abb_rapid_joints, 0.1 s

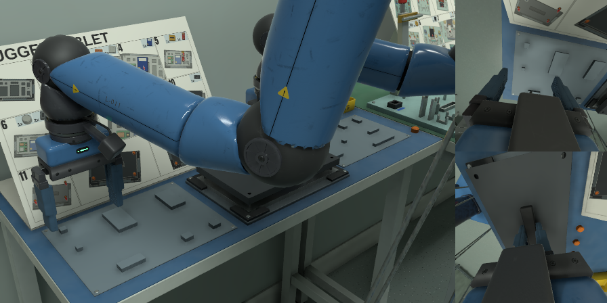R joints -31 8 92 0 -100 -58, 425 -6 54, -1 0 -100, 100 -1 -1, 21. L joints 19 7 95 0 -102 -20, 457 349 67, 0 0 -100, -1 -100 0, 94. Torso joints 751. Base. Camera -173 591 487, 69 -57 -45, -64 -77 0
T_ROB_R: MoveAbsJ [-31.0,7.6,92.1,0.4,-99.9,-58.4], vmax, fine, tool0;
T_ROB_R: g_MoveTo 21.2;
T_ROB_L: MoveAbsJ [19.4,7.1,95.1,-0.1,-102.2,-19.7], vmax, fine, tool0;
T_ROB_L: g_MoveTo 94.0;
Set_torso [750.7];
Set_base [0.0,0.0,0.0];

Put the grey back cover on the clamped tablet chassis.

T_ROB_R: MoveAbsJ [-31.0,7.6,92.4,0.4,-100.2,-58.5], vmax, fine, tool0;
T_ROB_R: g_MoveTo 0.0;
T_ROB_L: MoveAbsJ [19.4,7.0,95.2,-0.1,-102.2,-19.7], vmax, fine, tool0;
